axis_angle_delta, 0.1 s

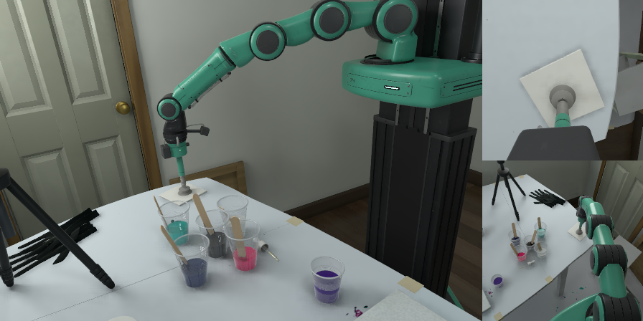R 591 -263 6, 0 0 -100, 0 -100 0, 40. Camera 816 713 513, -37 -84 -39, -90 43 -8

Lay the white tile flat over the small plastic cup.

position: 0.0 -0.1 -0.7; rotation: 0.07 -1.00 0.05 0.2
